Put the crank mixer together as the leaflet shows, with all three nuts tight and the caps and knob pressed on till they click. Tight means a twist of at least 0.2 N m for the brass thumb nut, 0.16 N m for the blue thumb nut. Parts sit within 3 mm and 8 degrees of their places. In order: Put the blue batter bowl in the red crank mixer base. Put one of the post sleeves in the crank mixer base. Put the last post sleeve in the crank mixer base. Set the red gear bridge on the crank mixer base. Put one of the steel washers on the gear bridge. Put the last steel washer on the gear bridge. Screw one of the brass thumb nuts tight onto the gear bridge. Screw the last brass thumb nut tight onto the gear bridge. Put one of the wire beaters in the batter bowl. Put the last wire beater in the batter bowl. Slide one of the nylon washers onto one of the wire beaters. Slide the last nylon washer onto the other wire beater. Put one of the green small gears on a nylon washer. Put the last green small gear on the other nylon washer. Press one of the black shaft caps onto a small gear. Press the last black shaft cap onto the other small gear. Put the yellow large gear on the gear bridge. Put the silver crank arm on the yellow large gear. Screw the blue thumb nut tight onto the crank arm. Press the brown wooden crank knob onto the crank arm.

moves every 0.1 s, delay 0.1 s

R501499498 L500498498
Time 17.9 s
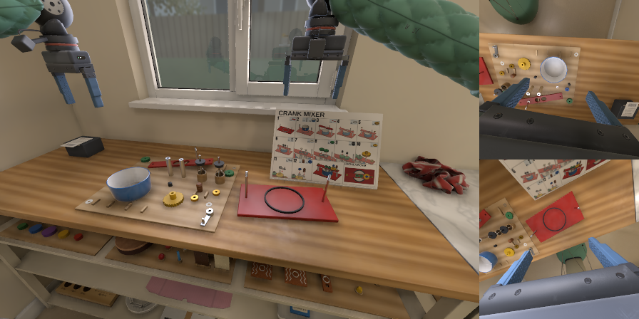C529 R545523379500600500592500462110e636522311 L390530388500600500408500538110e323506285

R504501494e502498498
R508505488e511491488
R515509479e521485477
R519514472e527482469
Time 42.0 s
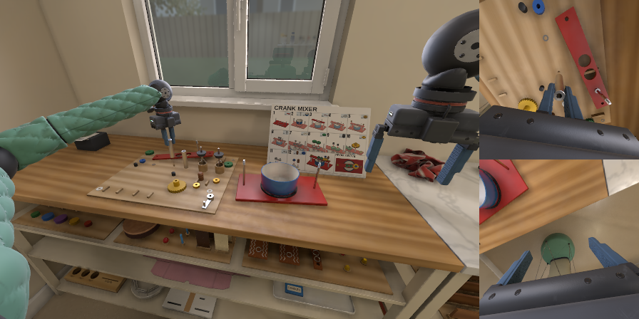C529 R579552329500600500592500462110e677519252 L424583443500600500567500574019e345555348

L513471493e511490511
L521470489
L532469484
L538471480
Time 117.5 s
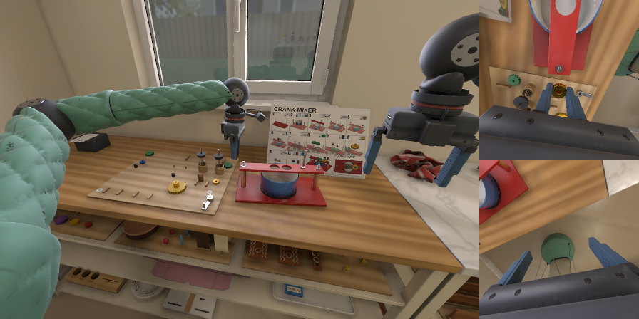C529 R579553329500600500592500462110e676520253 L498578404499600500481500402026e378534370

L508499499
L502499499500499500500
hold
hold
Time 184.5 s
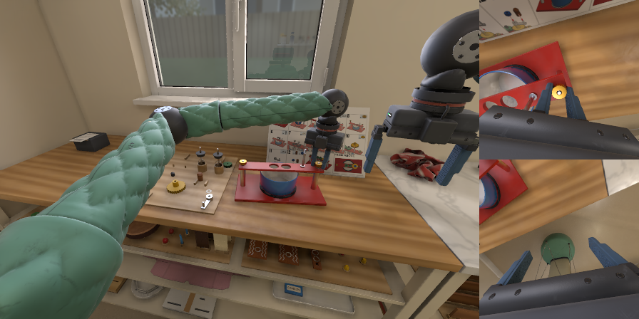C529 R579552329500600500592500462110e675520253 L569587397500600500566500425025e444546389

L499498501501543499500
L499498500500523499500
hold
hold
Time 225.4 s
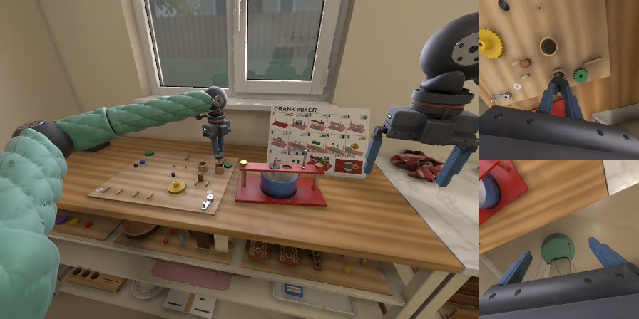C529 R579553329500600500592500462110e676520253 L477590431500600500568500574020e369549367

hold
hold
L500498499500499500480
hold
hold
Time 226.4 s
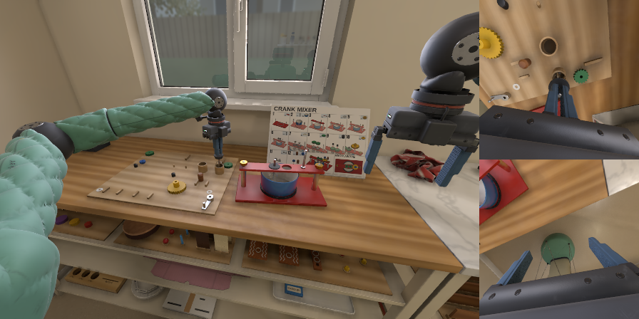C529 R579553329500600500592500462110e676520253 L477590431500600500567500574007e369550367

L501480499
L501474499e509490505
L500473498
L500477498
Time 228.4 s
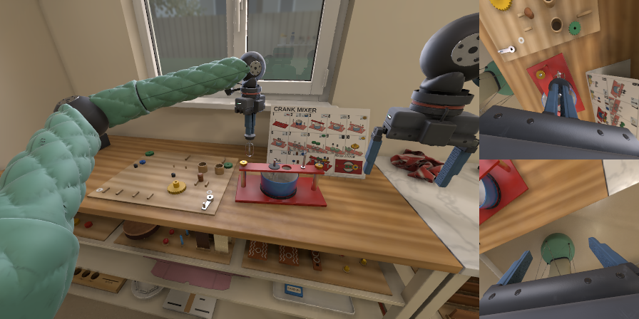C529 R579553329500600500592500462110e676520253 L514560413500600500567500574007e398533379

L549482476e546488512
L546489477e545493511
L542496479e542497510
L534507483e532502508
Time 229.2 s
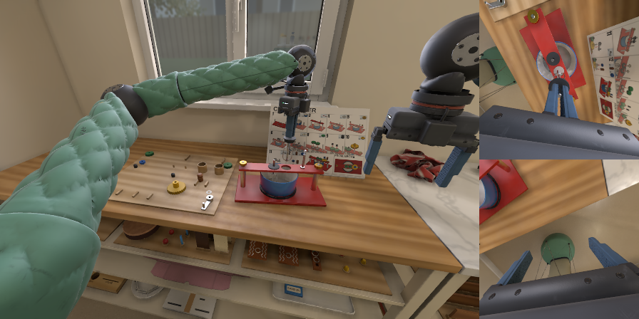C529 R579553329500600500592500462110e676520253 L542561400500600500567500574007e419530384

hold
hold
hold
hold
hold
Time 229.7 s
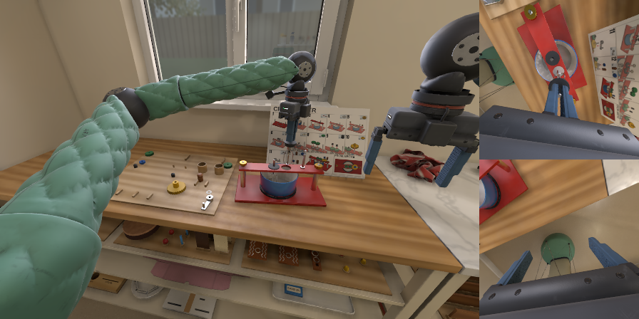C529 R579553329500600500592500462110e676520253 L542562400500600500567500574007e419531384

L497499500
hold
hold
hold
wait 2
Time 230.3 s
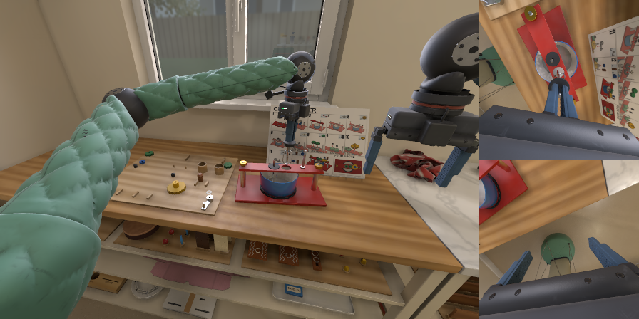C529 R579553329500600500592500462110e676520253 L542563400500600500567500574007e418531384

hold
L499507499500501500500
L499516499
L498521499
L498521499
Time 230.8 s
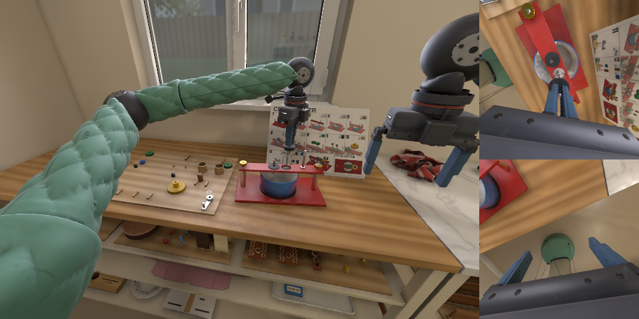C529 R579553329500600500592500462110e676520253 L542568400500600500568500574007e418534385

L499521499e501510502
L499521499
L499521499
L499521499
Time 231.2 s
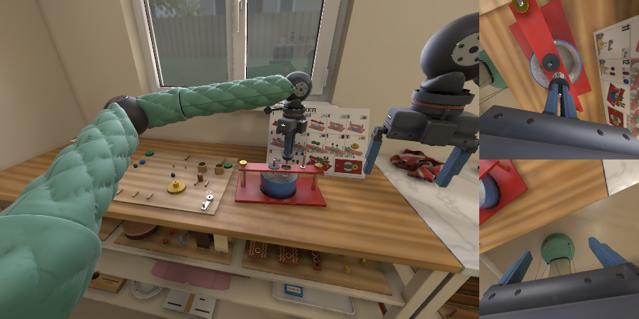C529 R579553329500600500592500462110e676520253 L542578400500600500568500574007e417538385

L499517499
L499511499
L499506499
hold
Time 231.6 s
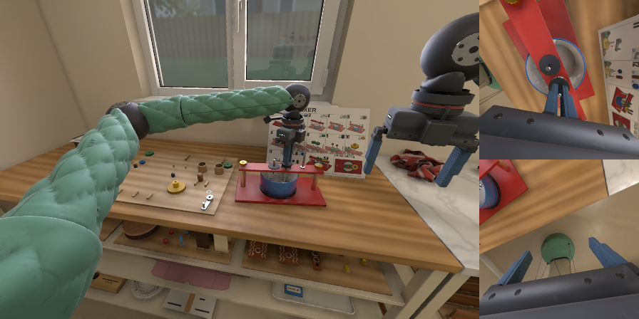C529 R579553329500600500592500462110e676520253 L542584400500600500568500574007e417541386

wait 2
L499500499
L499502499
L499503500
L500503500
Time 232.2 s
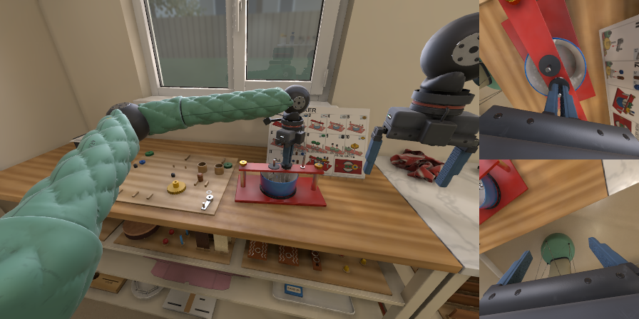C529 R579553329500600500592500462110e676520253 L541585400500600500568500574007e416542386

L500504499
L499504499
L499503499
L499500499
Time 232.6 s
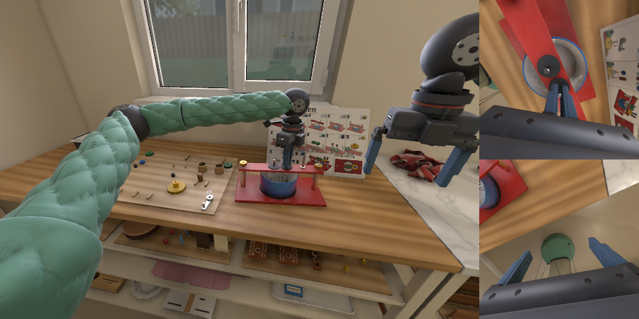C529 R579553329500600500592500462110e676520253 L542587400500600500568500574007e416543386

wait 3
L499499499500500500515
L499499499500500500511
hold
hold
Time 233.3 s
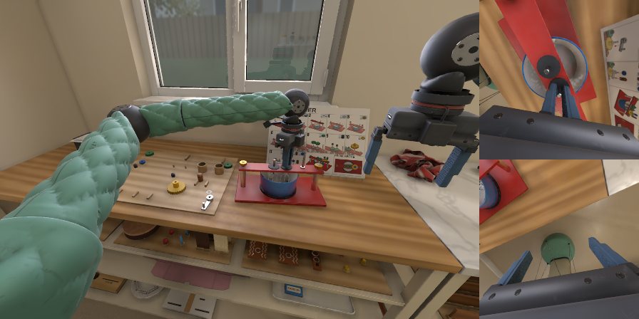C529 R579553329500600500592500462110e676520253 L542587400500600500568500574022e416543386

hold
hold
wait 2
L499489499500500500516
L498480499
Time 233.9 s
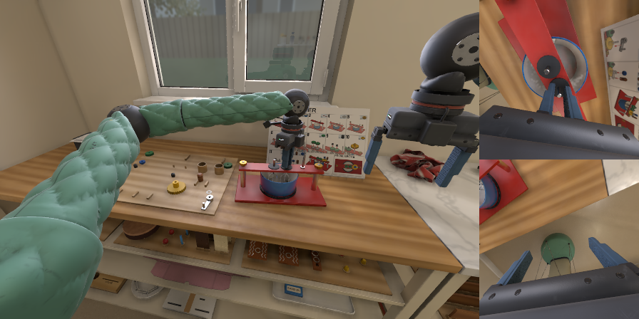C529 R579553329500600500592500462110e676520253 L542586400500600500568500574024e416542386

L493476499e498490498
L485479498
L472485497
L461490497
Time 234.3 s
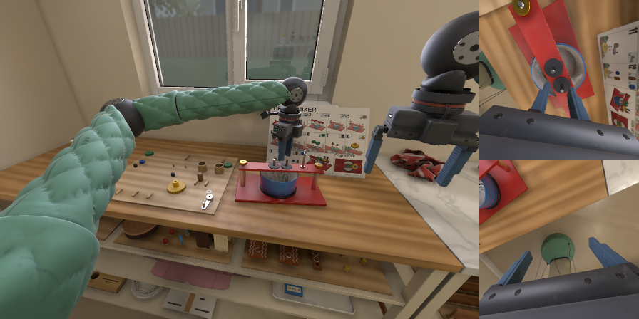C529 R579553329500600500592500462110e675520253 L536577399500600500568500574034e411538384

L449495497
L443498496e452506485
L441502495e450506482
L440504495
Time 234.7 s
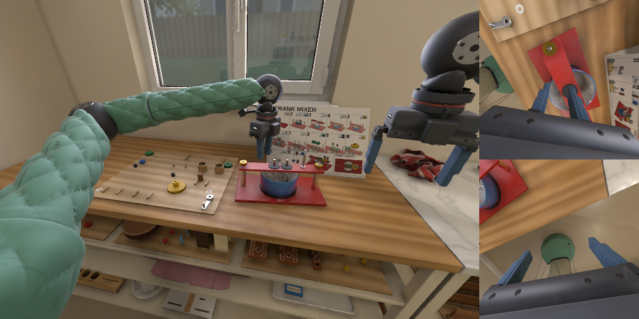C529 R579553329500600500592500462110e676520253 L514577398500600500568500574034e390540378

L443510495
L443514495
L446518495e456514475
L447523495e457515473
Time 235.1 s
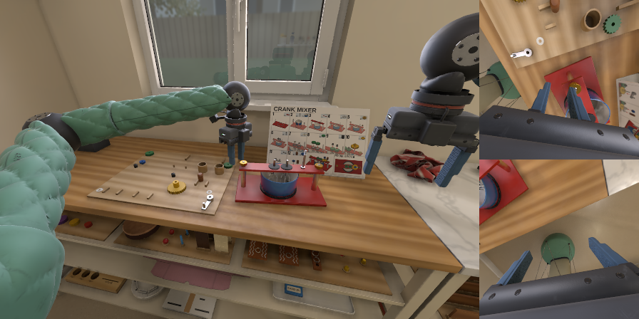C529 R579553329500600500592500462110e676520253 L491583397500600500568500574034e369546367

L452529496e462516474
L458535496
L469535497
L479534497
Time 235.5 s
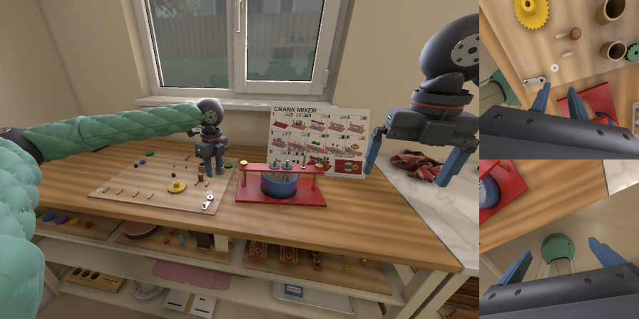C529 R579553329500600500592500462110e677520253 L473597396500600500568500574034e354552356

L489527498
L494519498
L499508498
L500502499
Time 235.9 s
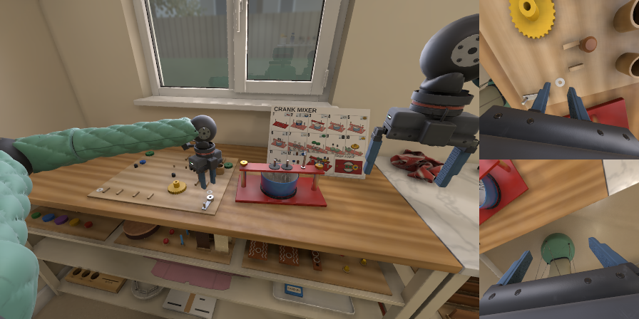C529 R579553329500600500592500462110e677520253 L470606396500600500568500574034e351556354

hold
L500498499
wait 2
L502498499
L503497498
hold
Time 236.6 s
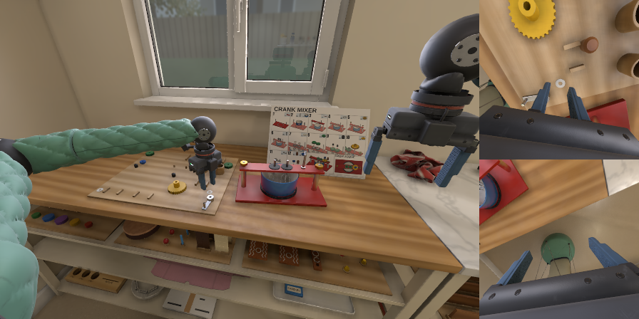C529 R579553329500600500592500462110e677520253 L470606396500600500568500574034e351556354

hold
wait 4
L500505500
L500511501
L501514501
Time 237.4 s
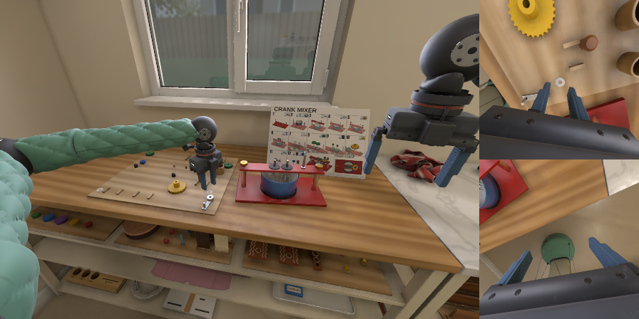C529 R579553329500600500592500462110e676520253 L470608396500600500568500574034e351557354

L501513500e505501504
L501510499e504502504
L500507499e504501503
Le503502503
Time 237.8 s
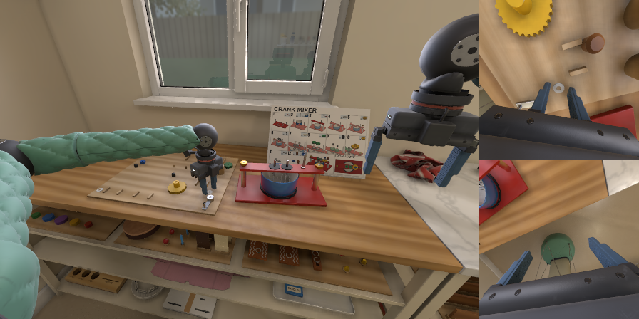C529 R579554329500600500592500462110e677521253 L471613396500600500568500574034e352557354

hold
hold
hold
L500499498500500500484
hold
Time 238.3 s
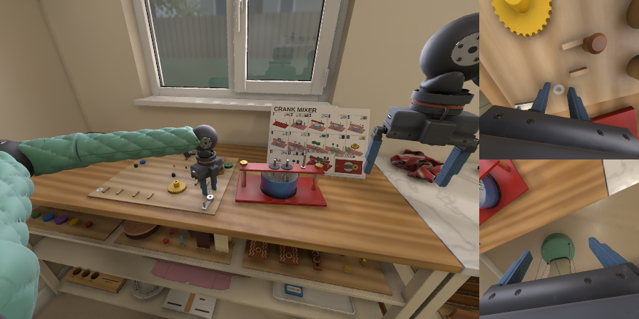C529 R579553329500600500592500462110e676520253 L470613396500600500568500574033e351557354

hold
L501499499
hold
hold
L501498499
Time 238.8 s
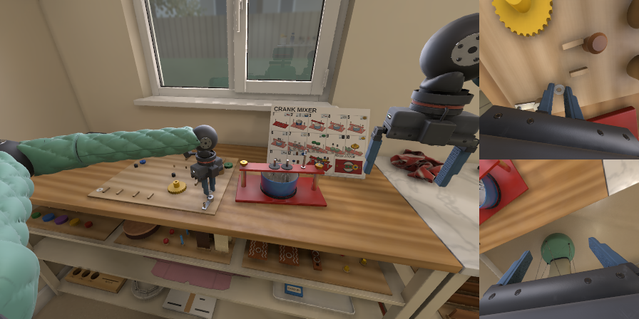C529 R579553329500600500592500462110e676520253 L471613396500600500568500574020e351557354

L501493499
L500487499
L500483499
L500483499
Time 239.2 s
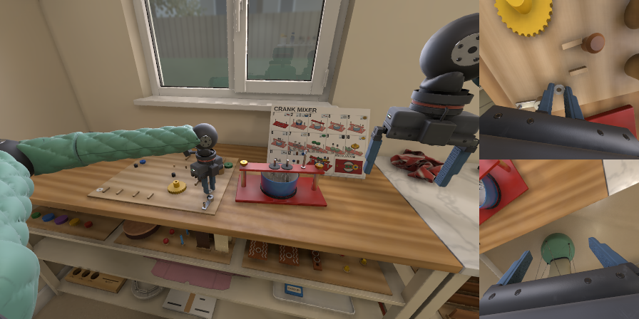C529 R579553329500600500592500462110e676520253 L470611396500600500568500574020e351556354

L501488499
hold
hold
hold
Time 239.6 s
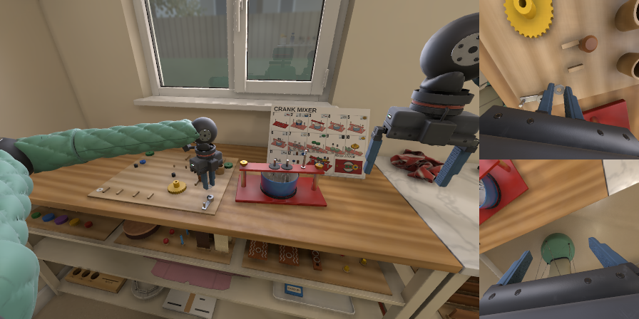C529 R579553329500600500592500462110e676520253 L471607396500600500568500574020e351556354

hold
L504489499
L510479499
L518468500
L525463500
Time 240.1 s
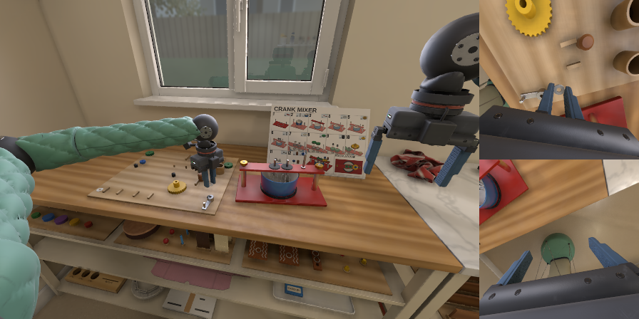C529 R579553329500600500592500462110e677520253 L473602396500600500568500574020e355554357

L534460502e532483525
L541460502
L546462502
L549466502
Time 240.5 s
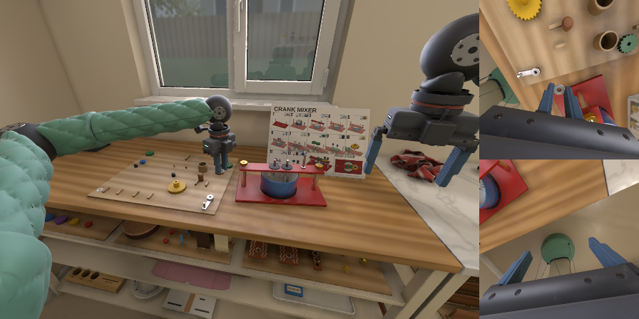C529 R579553329500600500592500462110e676520253 L488587397500600500568500574020e369546367

L551471503e551483528
L554475503
L555481503
L555488502
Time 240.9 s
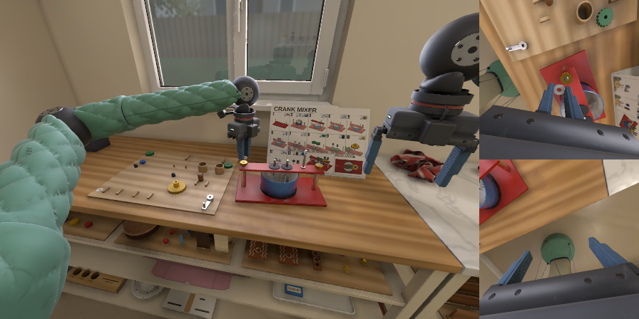C529 R579553329500600500592500462110e676520253 L509575399500600499568500574020e389540377

L549494502e549493518
L542499502e542495514
L529502501e531501510
L520504500
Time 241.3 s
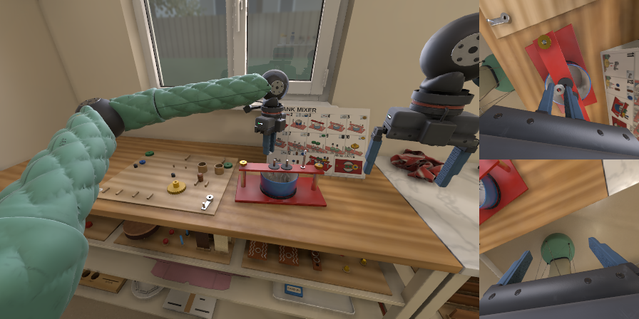C529 R579553329500600500592500462110e676520253 L528574400500600499568501574020e405537382

L509502500
hold
hold
hold
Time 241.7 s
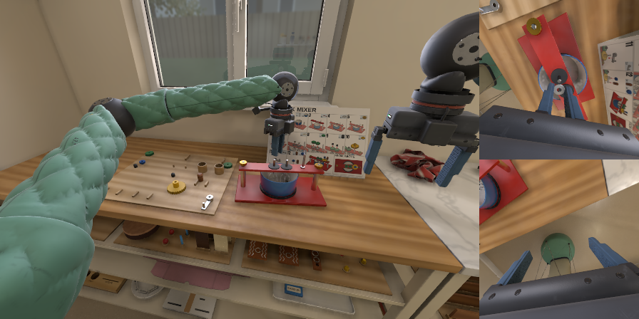C529 R579553329500600500592500462110e676520253 L532575400500600500568500574020e408538383

hold
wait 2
L498499500
hold
hold
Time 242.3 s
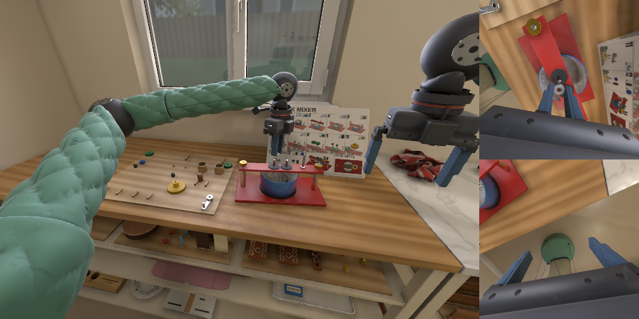C529 R579553329500600500592500462110e676520253 L531575400500600500568500574020e407538383

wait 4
L498505500
L497511501500499500500
L497513501
L498509500
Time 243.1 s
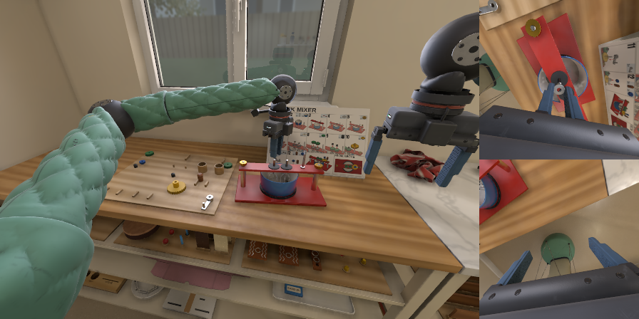C529 R579553329500600500592500462110e676520253 L531579401500600500567500574020e407540383

L499505499
hold
hold
hold
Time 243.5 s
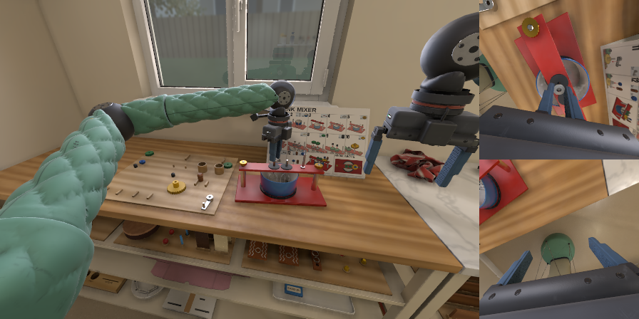C529 R579553329500600500592500462110e676520253 L531581401500600500567500574020e406541383

L499500499
L499502499
L499504499
L500504499
L500508499
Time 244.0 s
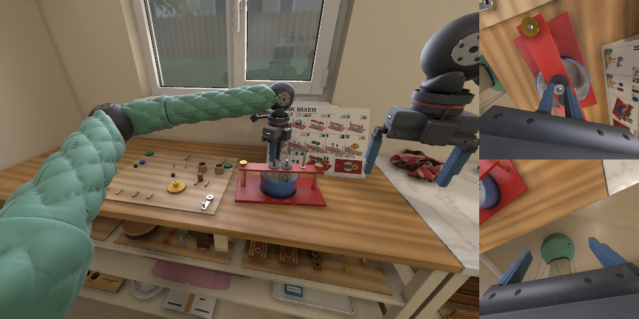C529 R579553329500600500592500462110e676520253 L530582401500600500567500574020e406542383

L499511499
L499511499
L499507500
L500503499
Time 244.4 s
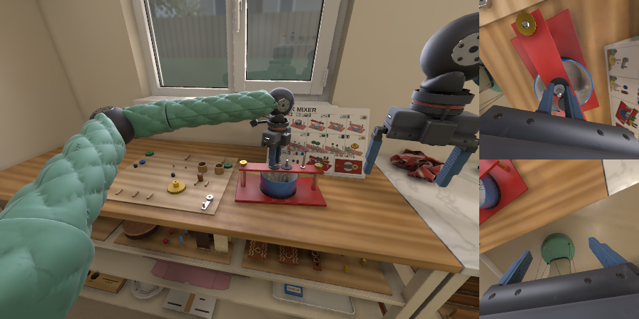C529 R579553329500600500592500462110e676520253 L531587401500600500567500574020e406544384

hold
L500499499
hold
L499499499500500500510
hold
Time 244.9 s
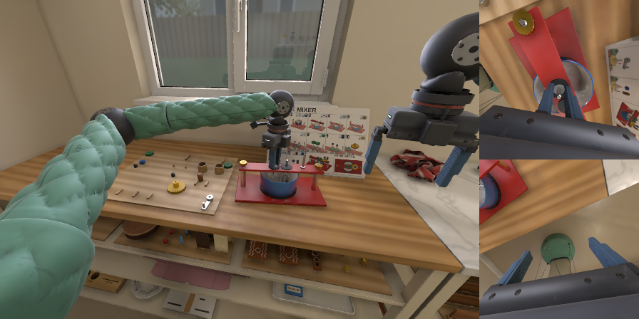C529 R579553329500600500592500462110e676520253 L531588401500600500567500574020e406544384

hold
hold
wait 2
L499489499500500500504e505495501
L496478499e501489499
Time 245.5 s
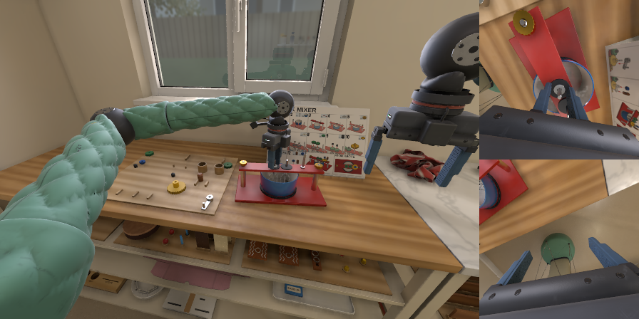C529 R579553329500600500592500462110e676520253 L530588401500600500567500574034e406544384

L489468499
L478466499
L464468499
L452475499500499500500
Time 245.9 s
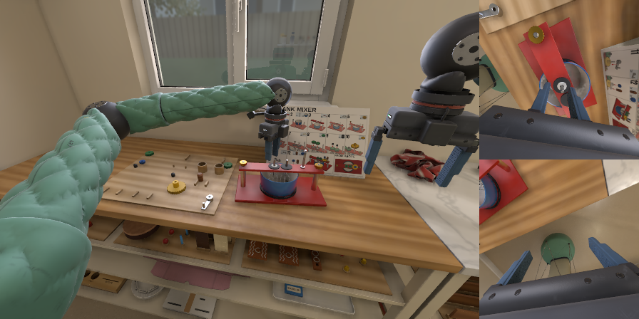C529 R579553329500600500592500462110e676520253 L524575401500600500567500574034e399538381

L444485498500499500500e455501482
L442492498e454505480
L441498499500499500500e454508478
L442502498e457510477
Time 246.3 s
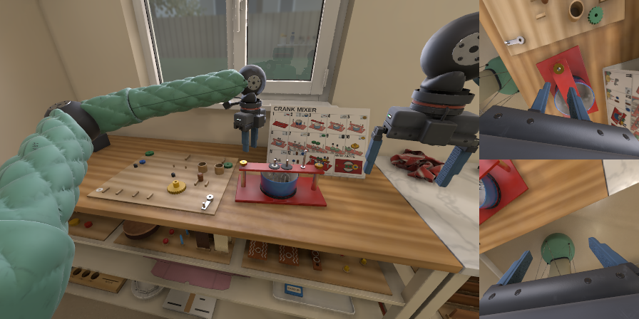C529 R579553329500600500592500462110e676520253 L502570401501600500566499575034e379539372

L441505498500499501500e455512474
L443506498e457514473
L443508498500499500500e459514471
L443509498e459512468
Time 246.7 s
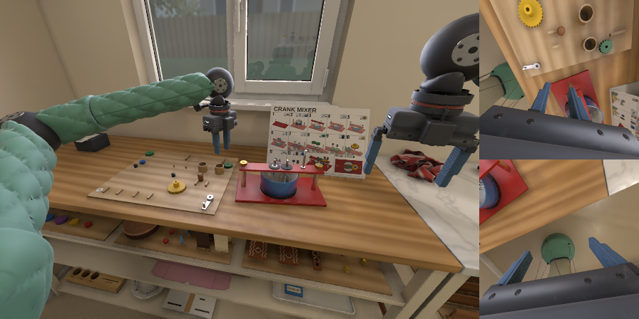C529 R579553329500600500592500462110e676520253 L478573401500600500565500576034e359544359

L443511498500499501500
L443511498500499501500
L444512498
L443513498500499500500
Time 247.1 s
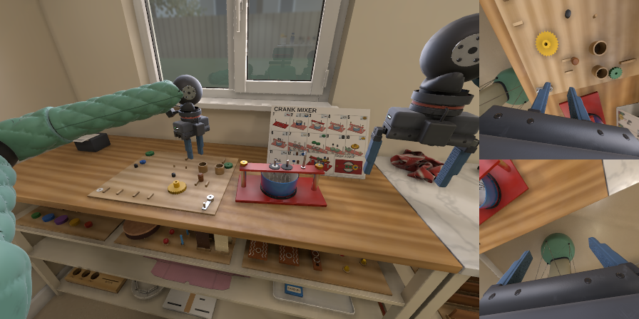C529 R579553329500600500592500462110e677520253 L455578401500600500564500576034e342550344

L443514498
L444514498500499501500
L445514498500499501500
L446514498
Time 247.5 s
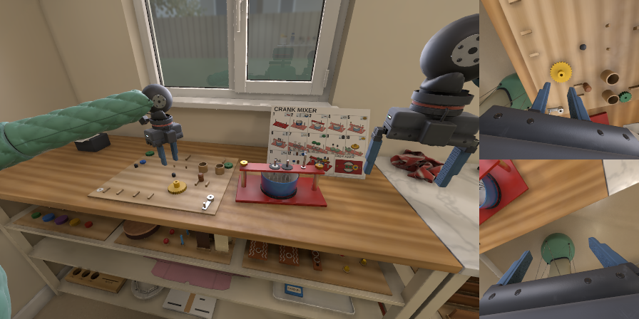C529 R579553329500600500592500462110e677521253 L431585401500600500563500577034e329555327

L446515498500499500500
L445516498
L444516498500499500500
L445516498
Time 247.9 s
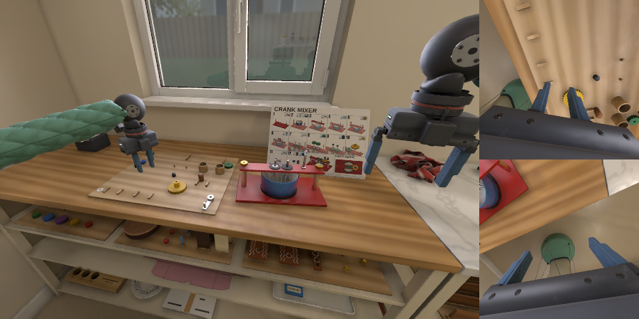C528 R579553330500600500592500462110e677521253 L409592401501600500563500578034e320558310

Re499502504 L444516498500499501500e487507467
L446516498e489507471
L446516498501499500500e491507471
L448516498
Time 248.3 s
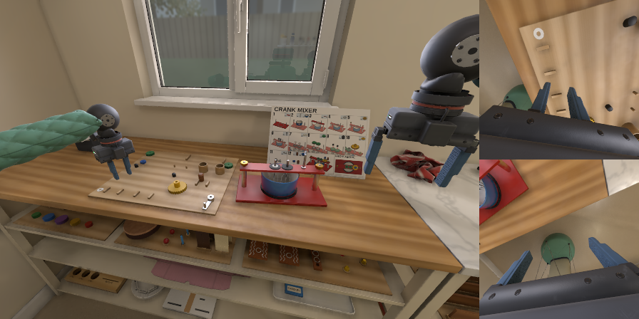C528 R580553330500600500592500462110e677521253 L386599401500600499562500579034e314560296

L453513498500499500500
L460510498500499501500
L472507498
L481504499
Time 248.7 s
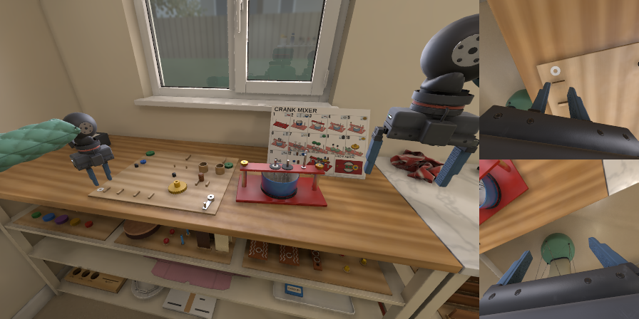C528 R580553330500600500592500462110e678521253 L367605401500600500561500579034e312561287

L490500499
hold
hold
hold
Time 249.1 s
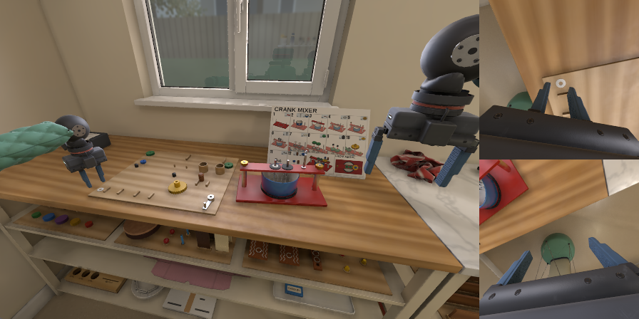C528 R580553330500600500592500462110e677521253 L363606401500600500561500579034e312561286

hold
hold
L502498499
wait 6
L501504499
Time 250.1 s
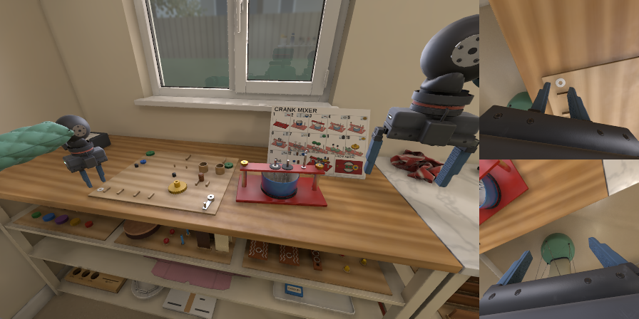C528 R580553330500600500592500462110e677521253 L364606401500600500561500579034e312561286

L502510500
L501513500
L501512500e502503505
L501510499
